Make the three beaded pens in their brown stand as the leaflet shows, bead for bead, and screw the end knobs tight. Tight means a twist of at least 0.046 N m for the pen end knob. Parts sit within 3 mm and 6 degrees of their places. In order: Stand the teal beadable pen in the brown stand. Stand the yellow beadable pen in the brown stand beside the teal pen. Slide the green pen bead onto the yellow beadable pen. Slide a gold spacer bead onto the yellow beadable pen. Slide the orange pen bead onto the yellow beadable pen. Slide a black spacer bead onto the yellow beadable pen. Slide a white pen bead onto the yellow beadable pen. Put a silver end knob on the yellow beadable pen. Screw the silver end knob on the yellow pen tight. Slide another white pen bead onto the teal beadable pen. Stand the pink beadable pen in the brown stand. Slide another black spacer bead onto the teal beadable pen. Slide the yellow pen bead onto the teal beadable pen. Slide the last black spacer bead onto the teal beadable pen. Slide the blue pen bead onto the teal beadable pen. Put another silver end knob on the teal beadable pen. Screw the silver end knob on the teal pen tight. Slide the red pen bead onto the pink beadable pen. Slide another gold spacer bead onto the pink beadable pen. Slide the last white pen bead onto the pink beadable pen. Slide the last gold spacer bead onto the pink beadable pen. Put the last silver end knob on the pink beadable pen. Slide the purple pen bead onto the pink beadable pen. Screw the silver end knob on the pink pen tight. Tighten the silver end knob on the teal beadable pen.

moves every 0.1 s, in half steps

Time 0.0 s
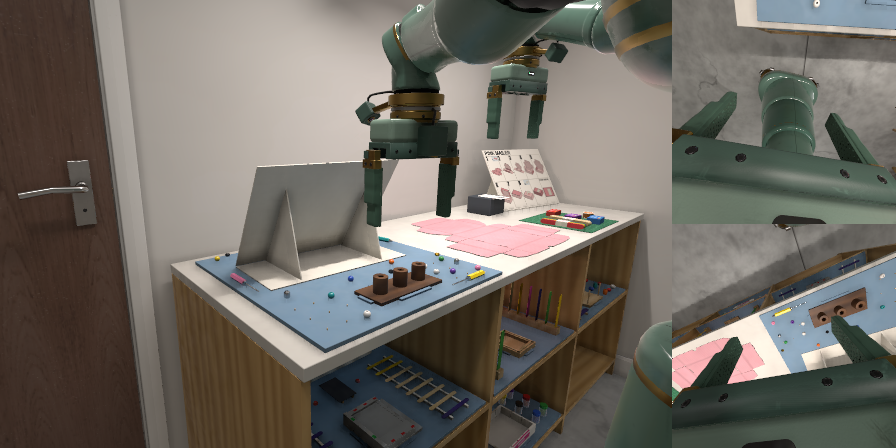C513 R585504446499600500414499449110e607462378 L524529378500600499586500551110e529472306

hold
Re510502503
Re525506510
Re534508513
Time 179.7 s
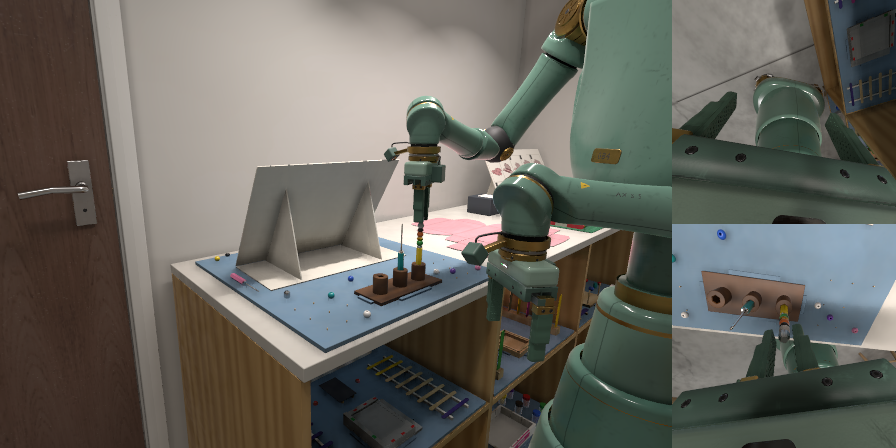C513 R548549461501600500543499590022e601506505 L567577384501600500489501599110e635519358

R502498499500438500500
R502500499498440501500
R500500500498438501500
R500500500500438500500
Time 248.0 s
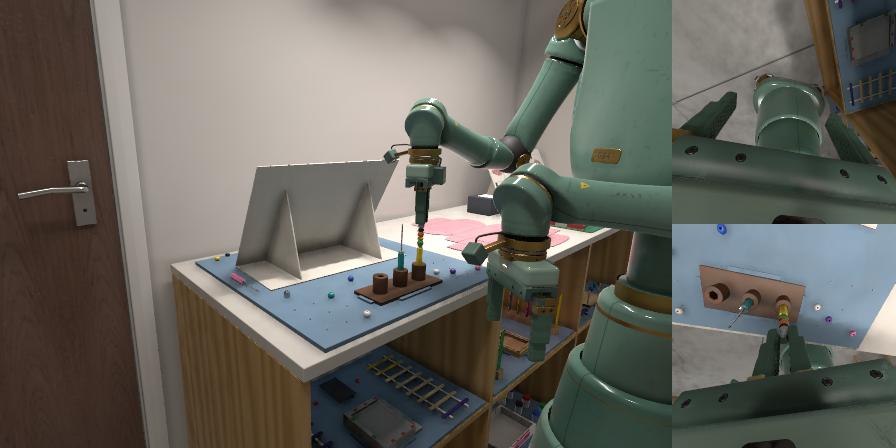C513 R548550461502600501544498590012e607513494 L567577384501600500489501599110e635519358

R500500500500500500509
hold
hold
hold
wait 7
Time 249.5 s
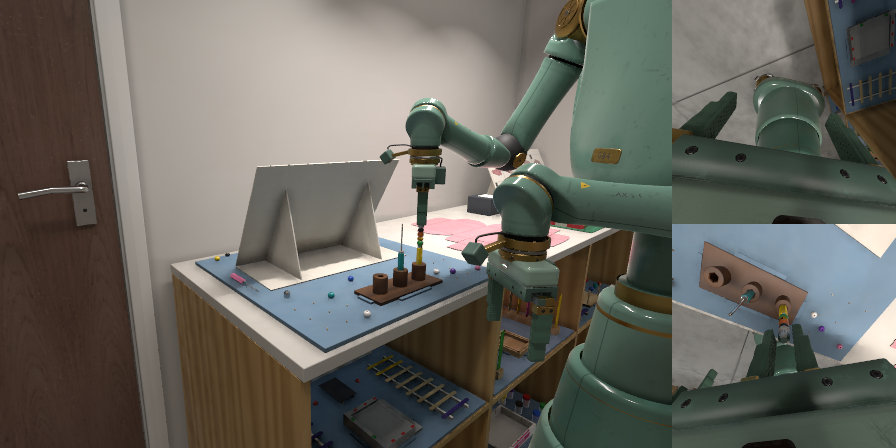C513 R548550462502600502521498598021e606512497 L567577384501600500489500599110e635519358

R500498500499438498500
R500498500499438498500
R500500500498438501500
R500500500498438501500
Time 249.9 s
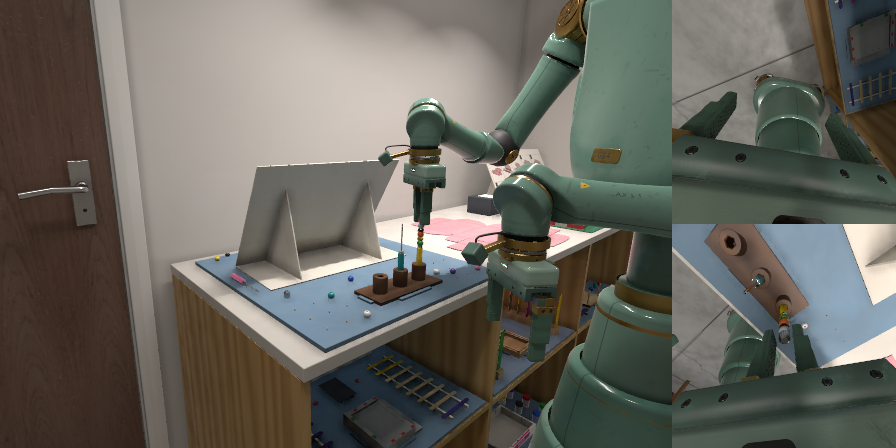C513 R547550462501600502469498595021e603509501 L567577384501600500489500599110e635519358

R501498502500438500500
R500498500499440498500
R500500500499440498500
R502500499499438498500
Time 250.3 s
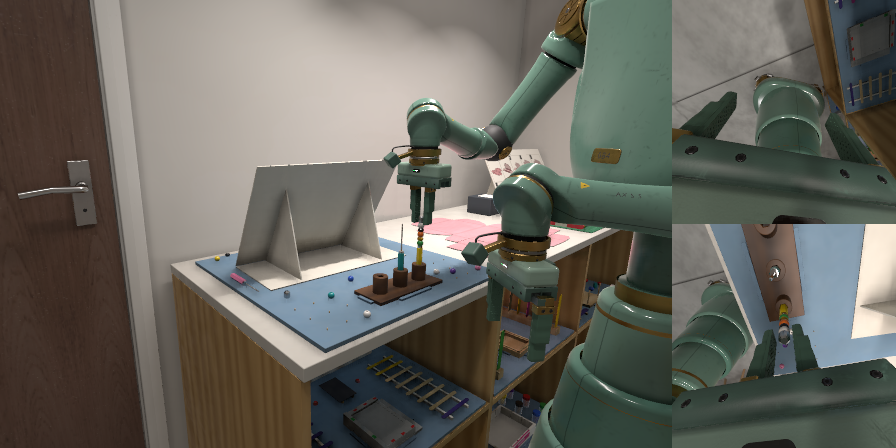C513 R546550462501600503430499571021e601506505 L567577384501600500489501599110e635519358

R502498499500438500500
R500498500500438500500
R500500500499438498500
R500500500499438498500
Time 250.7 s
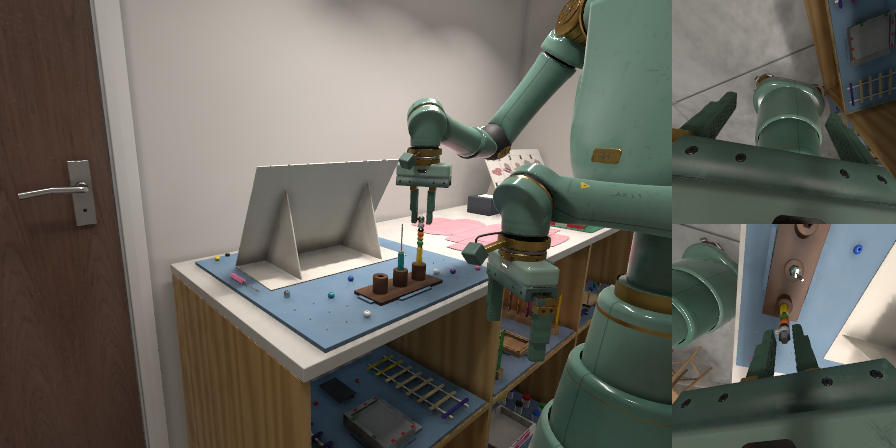C513 R546550461501600503405500531021e600505506 L567577384501600500489501599110e635519358

R500498500498438501500
R501498502500440500500
R500500500500452500500
R500500500500478500500
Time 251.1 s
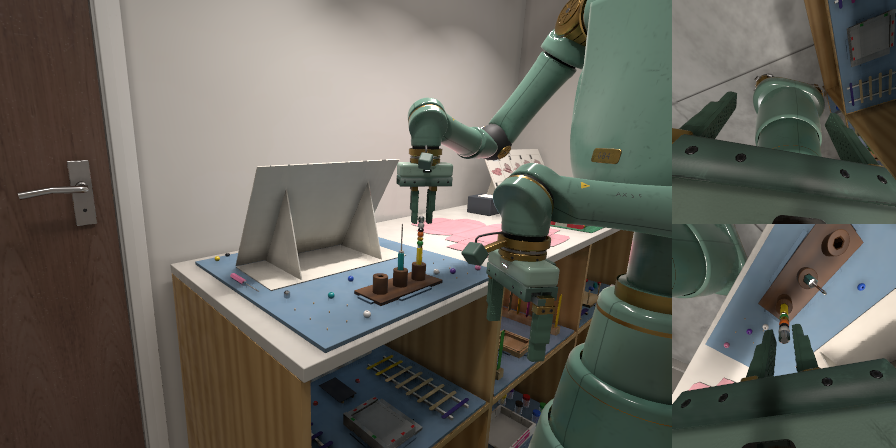C513 R545550461499600503400500494021e600505506 L567577384501600500489501599110e635519358

hold
R500498500500500500500
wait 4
R502500499500500500497
R502500499500500500497
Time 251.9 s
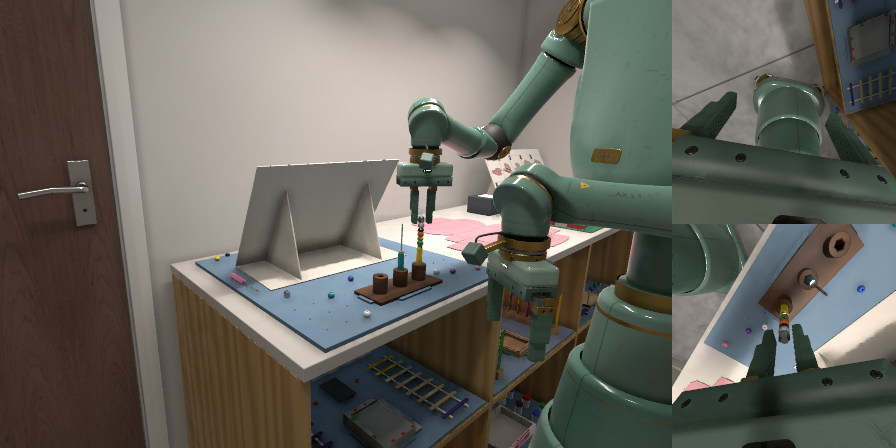C513 R545550461499600503400500493018e601506506 L567577384501600500489501599110e635519358

hold
R500500500500500500497
hold
R500498500500500500497
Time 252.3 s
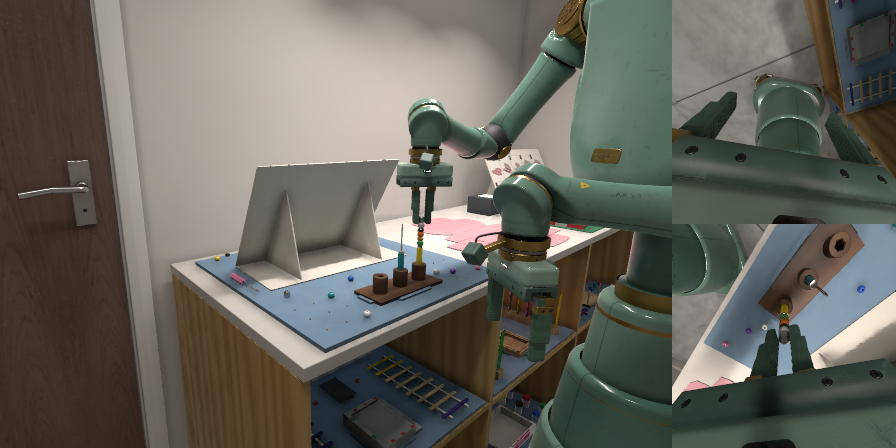C513 R545550461499600503400500493013e601506506 L567577384501600500489501599110e635519358

hold
R500498500500500500497
hold
R500500500500500500497
R500500500500500500497
R502500499500500500497
R502498499500500500497
R500498500500500500497
R500500500500500500497
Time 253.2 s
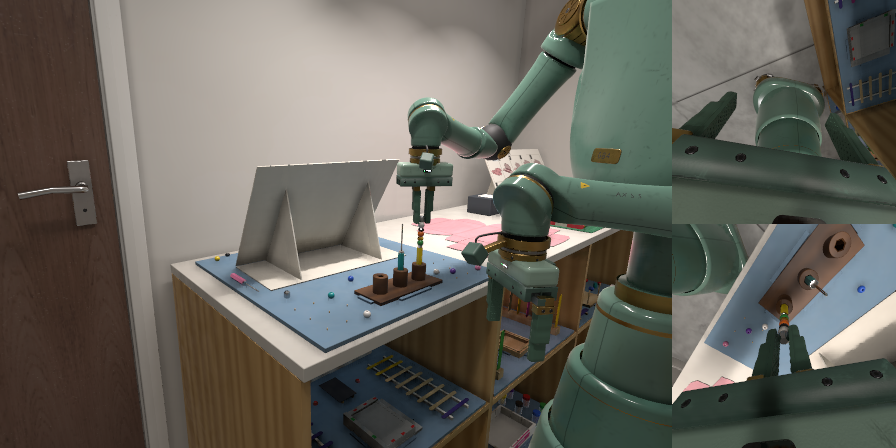C513 R545550461500600503400500493013e600505506 L567577384501600500489501599110e635519358

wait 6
R500498500
hold
hold
hold
R500500500500516500500
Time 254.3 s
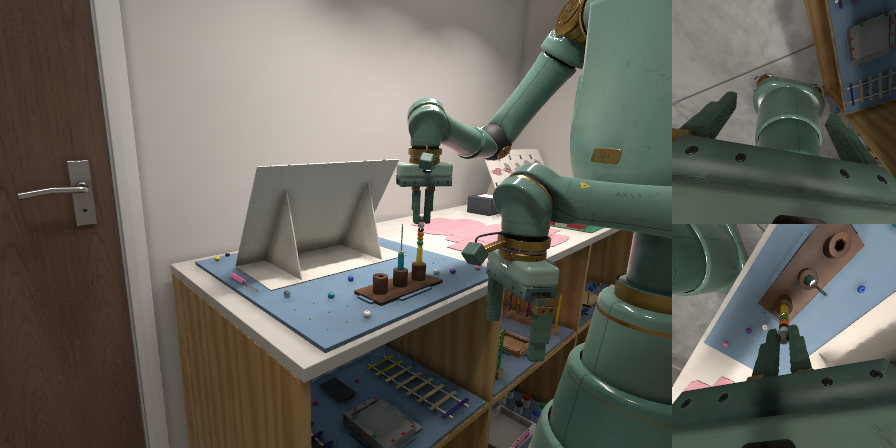C513 R545550461500600503400500494013e600506506 L567577384501600500489501599110e635519358

R500500500500546500500
R502500499501568502500
R502500499501574502500
R502500499500576500500
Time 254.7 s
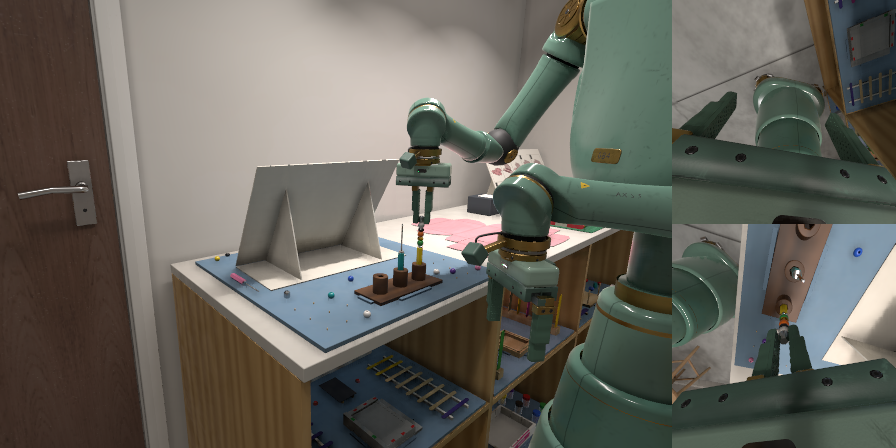C513 R546550461501600503409499542013e603509502 L567577384501600500489501599110e635519358

R501500502500576500500
R501500502501574502500
R500500500501574502500
R502500499503574501500
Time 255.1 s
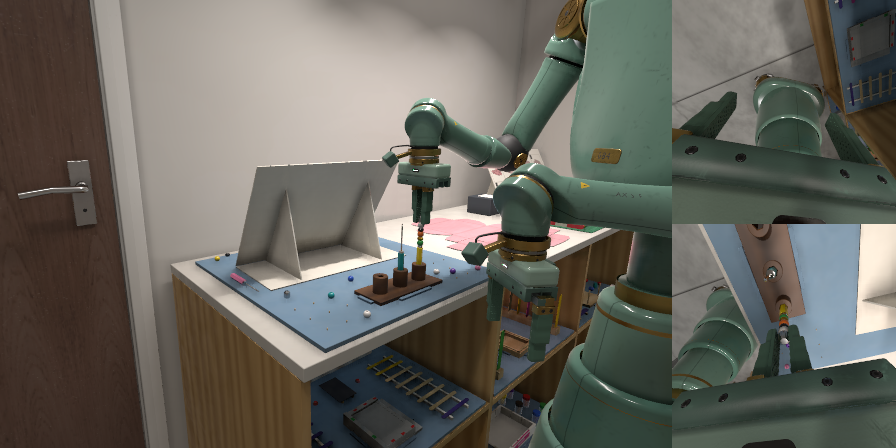C513 R547550462501600502446499584013e606512496 L567577384501600500489501599110e635519358

R502498499503574501500
R502500499501572502500
R500500500500574500500
R500500500500562500497
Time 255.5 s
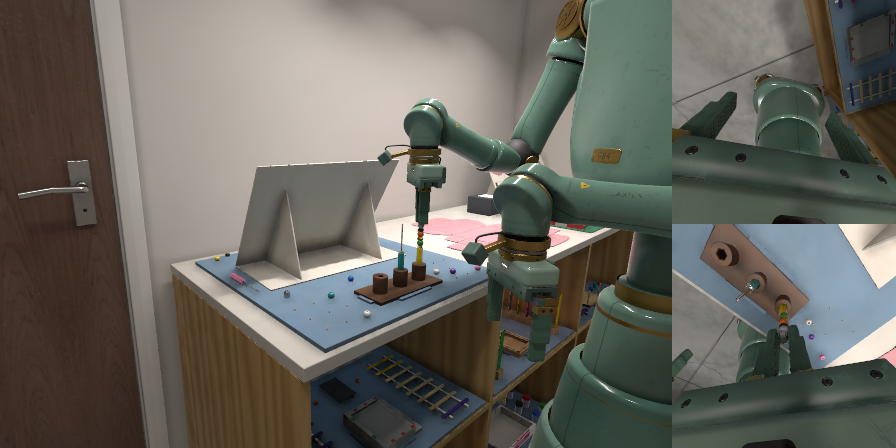C513 R548550462502600501498499600012e610515488 L567577384501600500489501599110e635519358

R500500500503542501497
R501500502503528501500
R501500502500526500500
R500500500500494500500
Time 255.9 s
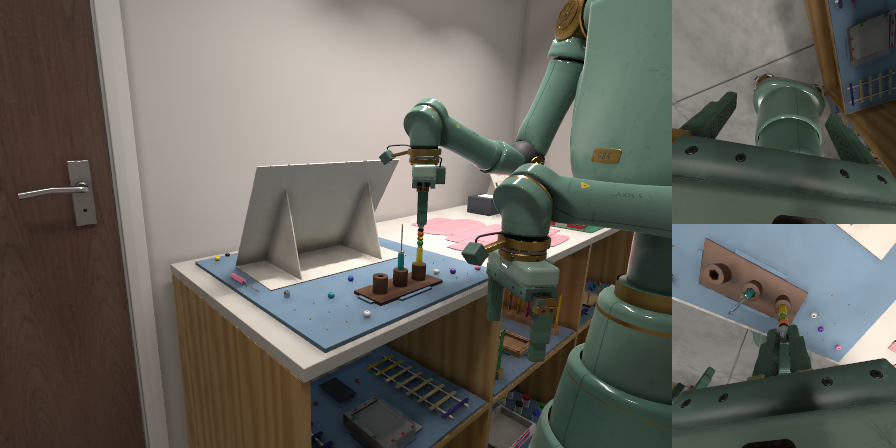C513 R548550462502600501518499598012e611516484 L567577383501600500489500599110e635519358

hold
hold
hold
hold
R500500500500500500509
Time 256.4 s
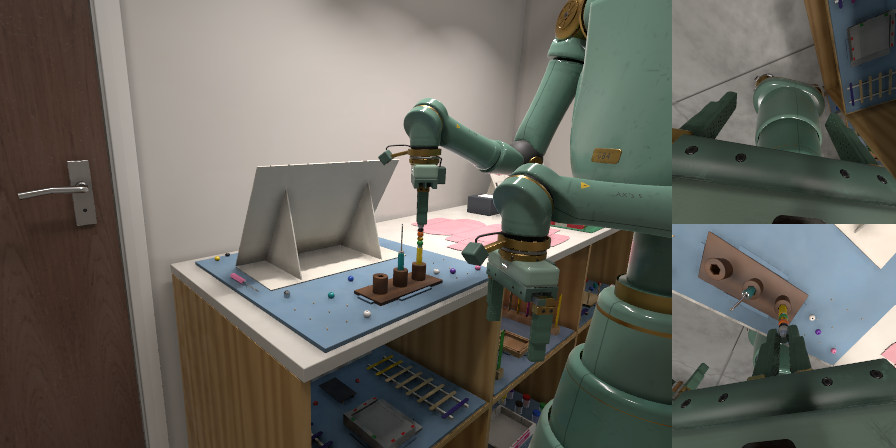C513 R548550462502600502511498599014e611515485 L567577384501600500489500599110e635519358

hold
hold
hold
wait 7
R502498499500494500500
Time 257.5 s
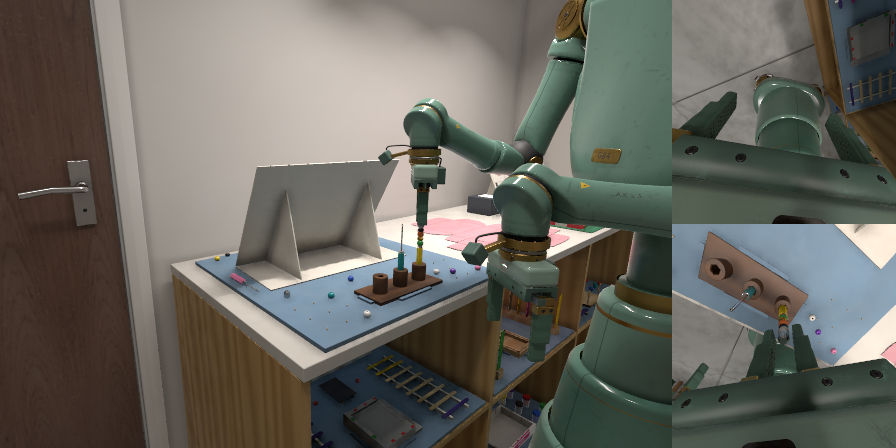C513 R548550462502600502511498599021e611515485 L567577384501600500489501599110e635519358

R502498499500472500500
R500500500500450500500
R500500500500440500500
R502500499499436498500
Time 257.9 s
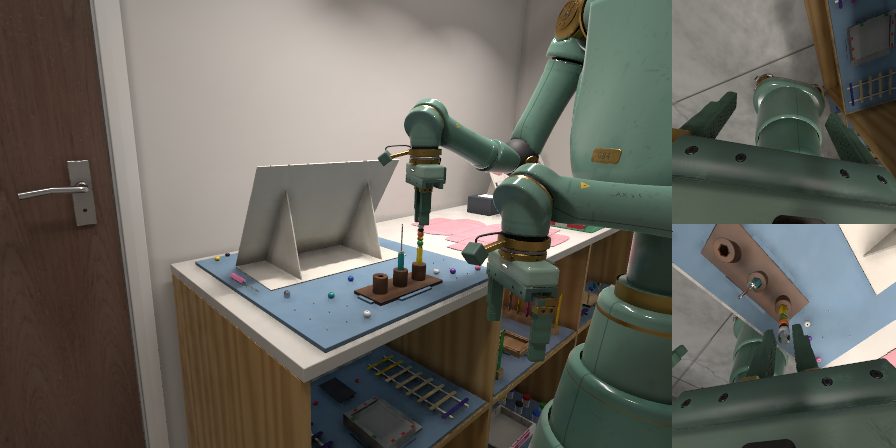C513 R547550462501600502486498599021e609514489 L567577384501600500489500599110e635519358

R503498501499438498500
R501498502500438500500
R500498500500438500500
R499500498499438498500
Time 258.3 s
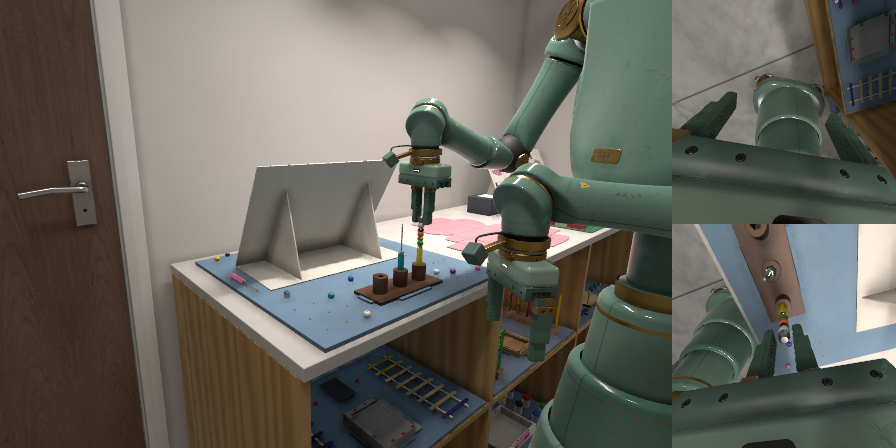C513 R547550462501600503437498578021e607512495 L567577384501600500489501599110e635519358

R500500500497446499500
R500500500497468499500
hold
R502498499500500500500
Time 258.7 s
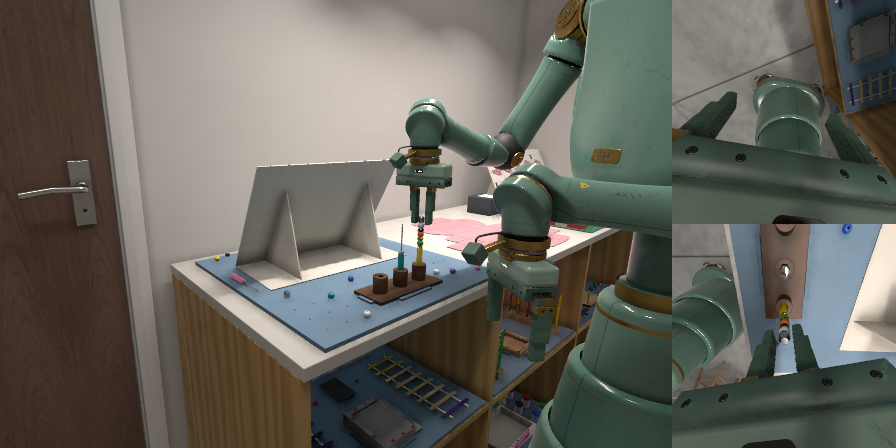C513 R546550462501600502419499559021e605511498 L567577384501600500489501599110e635519358

hold
hold
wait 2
R500500500500500500497
R500500500500500500497
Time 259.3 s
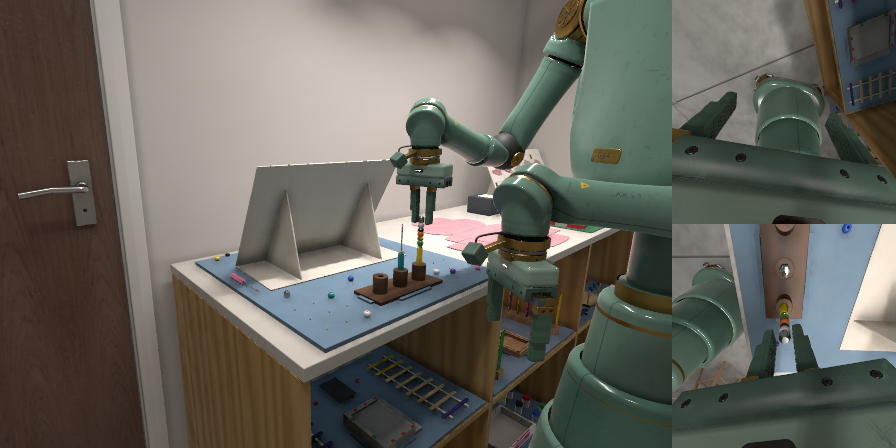C513 R546550462501600502419499559021e605511498 L567577384501600500489501599110e635519358

R502500499500500500497
R502500499500500500497
R500500500500500500497
R500498500500500500497
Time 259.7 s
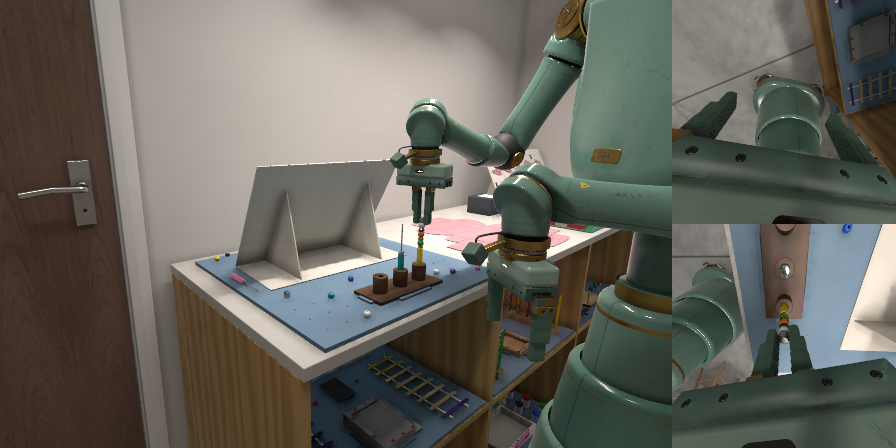C513 R546550462501600503419499559014e605511498 L567577384501600500489501599110e635519358

R500498500500500500497
R500498500500500500497
R500500500500500500497
R502500499500500500497
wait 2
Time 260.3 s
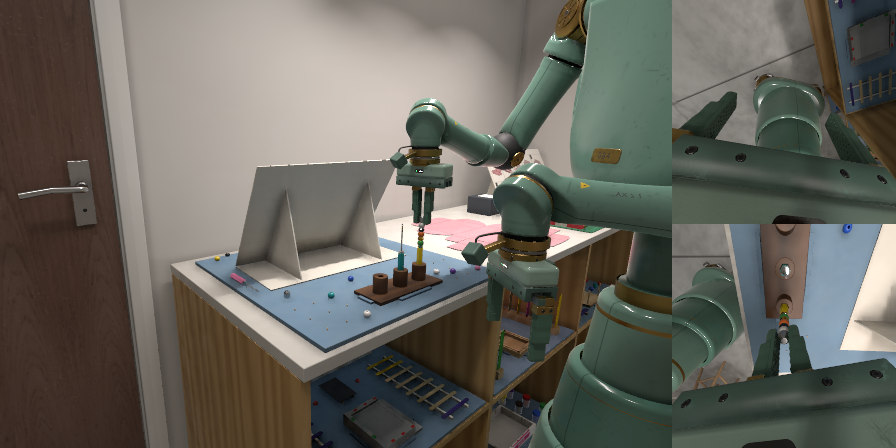C513 R546550462501600503419499559013e605511498 L567577384501600500489501599110e635519358

R500498500500500500497
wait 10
R500500500500502500500
R500500500500510500500
R502500499500518500500
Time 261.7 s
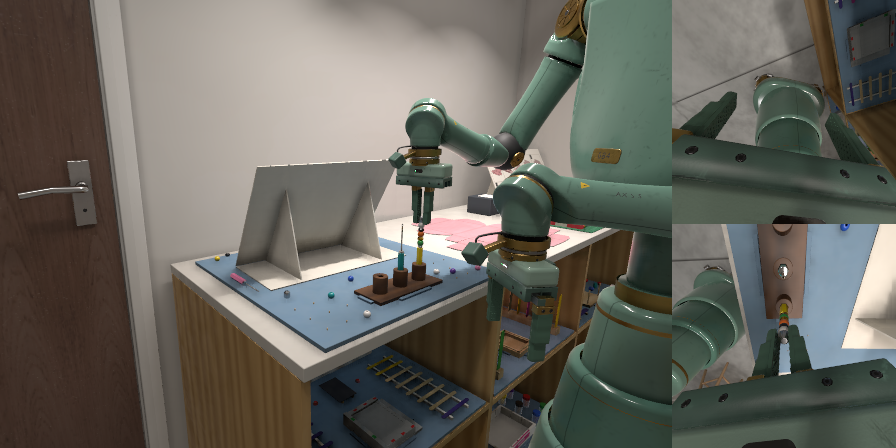C513 R546550462501600502422499563013e605511497 L567577384501600500489501599110e635519358

R502500499501520502500
R500500500501522502500
R500498500500522500500
R502498499500522500500
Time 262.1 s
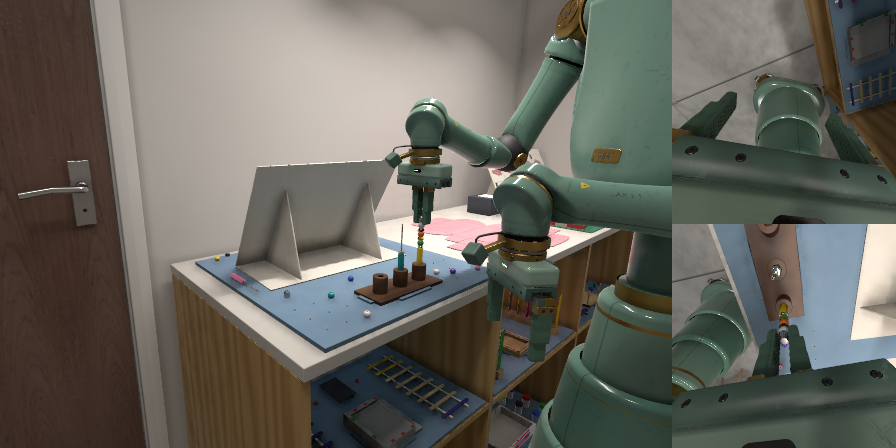C513 R547550462501600502434499575012e606512496 L567577384501600500489501599110e635519358

R502500499500522500500
R500500500500522500497
R500500500500520500500
R500500500500514500500
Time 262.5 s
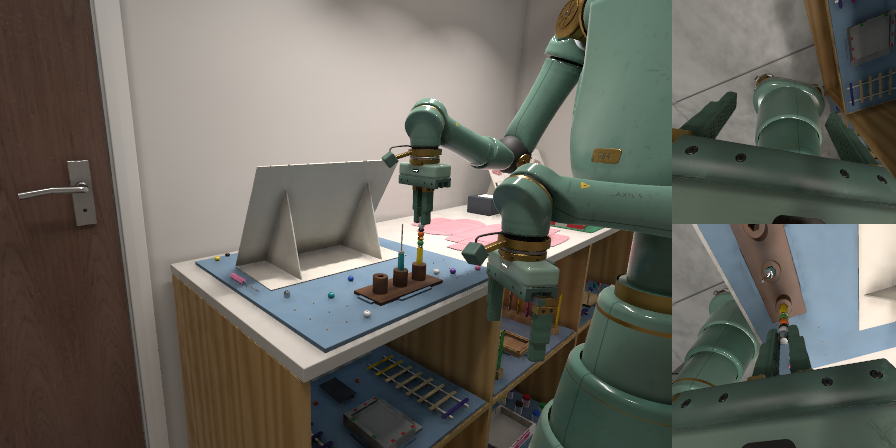C513 R547550462501600502446499584012e607513494 L567577384501600500489500599110e635519358

R500500500500492500500
R500500500500488500500
hold
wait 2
R502500499500500500509
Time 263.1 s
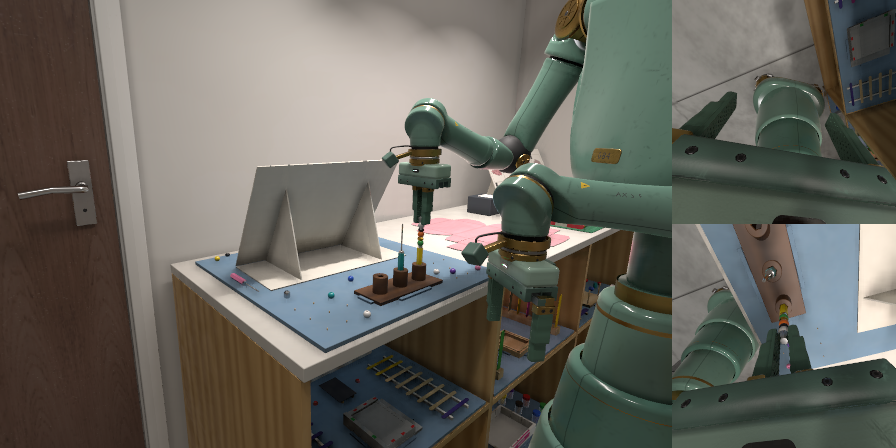C513 R547550462501600502442499581012e607513494 L567577384501600500489501599110e635519358

hold
hold
R500498500
hold
hold
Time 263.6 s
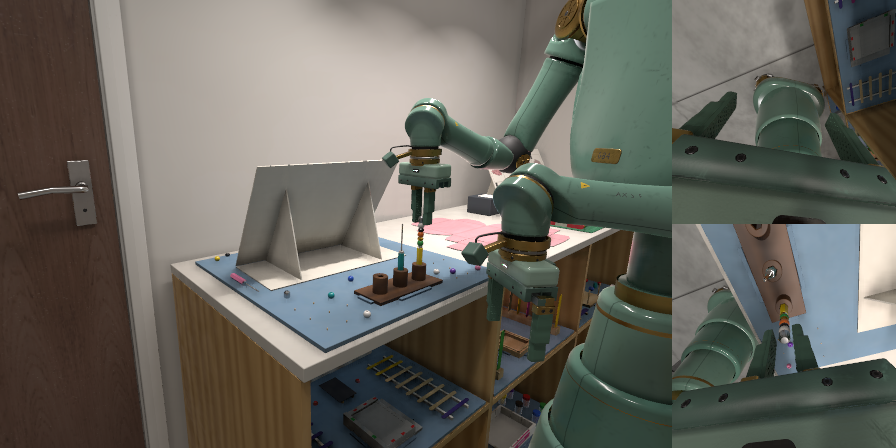C513 R547550462501600502442499581021e607513494 L567577384501600500489501599110e635519358

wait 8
R500500500
R498500501500500500497
R498500501500500500497
R500500500500500500497
hold
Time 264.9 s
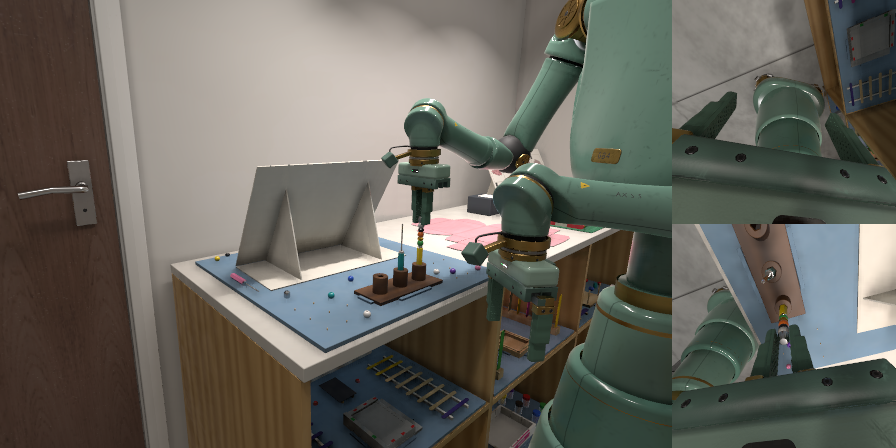C513 R546550462501600502442499581015e607513494 L567577384501600500489501599110e635519358

R502498499500500500497
hold
R500500500500500500497
hold
hold
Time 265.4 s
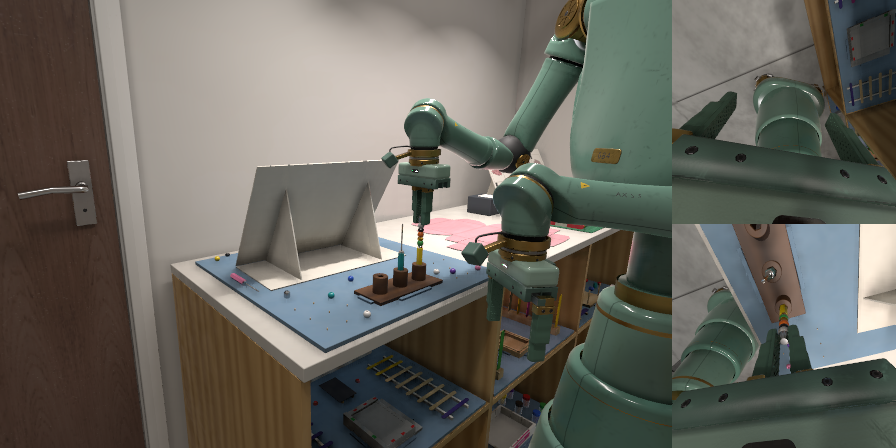C513 R546550462502600502442499581012e607513494 L567577384501600500489501599110e635519358

hold
hold
hold
R500498500500500500497
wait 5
R500500500500502500500
hold
R500500500500504500500
